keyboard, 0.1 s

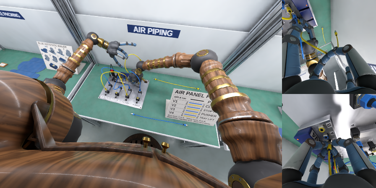R -78 795 625, -29 93 24, -95 -24 -20, 17, tips 0 -17 177, 24 3 179, 1 20 178, -18 0 177. L -117 564 708, 80 60 8, -22 16 96, 0, tips 0 7 164, 116 0 177, 0 -10 164, -116 0 177. Base. Camera 872, 0 86 50, 100 0 0

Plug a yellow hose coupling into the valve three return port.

R> d6 r8 s1 z4 thumb 0 -1 0 index 0 -1 0 middle -1 1 0 ring -1 0 0
